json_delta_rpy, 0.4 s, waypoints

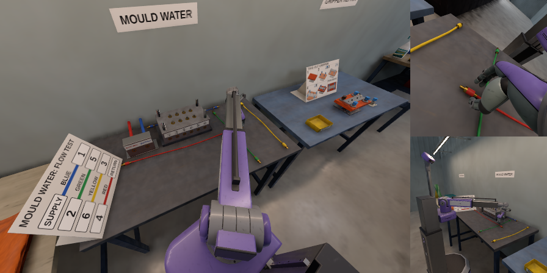R 507 -552 60, 9 -14 -99, -96 24 -12, 35, tips 15 22 122, 23 73 123, 6 73 122, -9 32 78, -18 32 70. Base. Camera 19 122 808, 53 -40 -75, -60 -80 0

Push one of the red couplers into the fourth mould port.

{"arm": {"position": {"x": -1.3, "y": 5.7, "z": -34.2}, "rotation": {"roll": 5.1, "pitch": 2.7, "yaw": -0.3}, "grip": 0.39, "thumb": {"thumb_x": 0.1, "thumb_y": 0.0, "thumb_z": 0.0}, "index": {"index_x": 0.0, "index_y": -0.6, "index_z": 0.2}, "middle": {"middle_x": 0.0, "middle_y": 0.7, "middle_z": 0.2}, "ring": {"ring_x": -0.1, "ring_y": -0.1, "ring_z": -0.3}, "little": {"little_x": 0.5, "little_y": 0.2, "little_z": 0.6}}}
